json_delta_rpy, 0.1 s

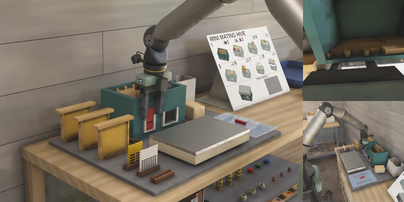R 154 -567 98, 0 -5 -100, -100 0 0, 52. Base. Camera 1129 364 554, -69 -66 -30, -70 72 3

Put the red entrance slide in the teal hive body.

{}
